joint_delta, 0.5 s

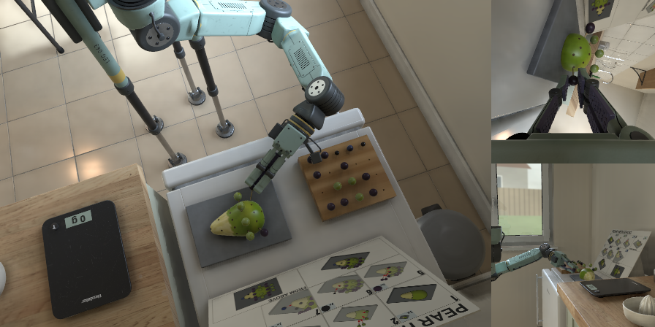R joints -85 61 78 115 56 67 -45, 664 -16 908, 20 -93 -32, 25 -26 93, 16. Torso joints 618. Base. Camera 861 -132 1699, -30 14 -94, 59 81 -6

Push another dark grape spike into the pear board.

R504501499498500500502496 B500500500
